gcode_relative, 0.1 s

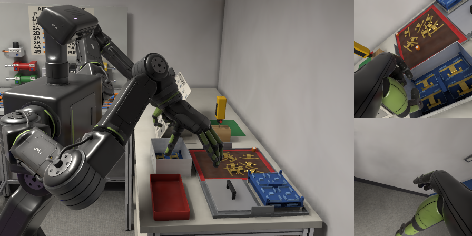R 461 -170 363, 0 0 -100, 100 0 0, 96, tips 15 -12 123, 21 106 124, 4 106 125, -13 107 122, -28 104 102. L 217 502 161, -1 -1 -100, -90 -43 1, 11, tips 18 -28 106, 18 -66 108, 7 -43 74, -10 -40 66, -21 -39 59. Base. Camera 612 -1026 754, -21 92 -33, 97 24 5

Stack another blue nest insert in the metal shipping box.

T2 G91 G1 X-0.7 Y0.5 Z0.1 A0.1 B0.0 C-0.3 S10.9
